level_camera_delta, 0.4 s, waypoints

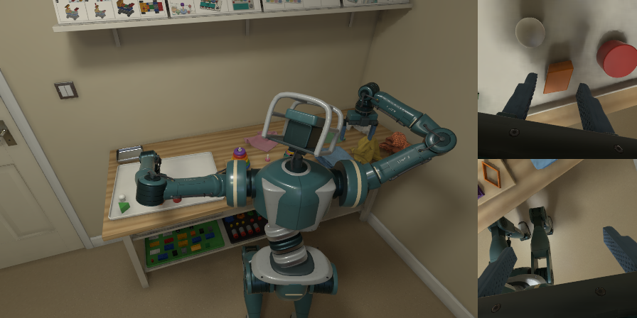R 502 620 1008, 0 100 0, 100 0 -1, 110. L -379 853 901, 0 100 0, 95 0 -31, 50. Base. Camera 909, -1 59 81, 100 1 0

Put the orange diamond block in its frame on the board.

L500523501500500500500 B500500500
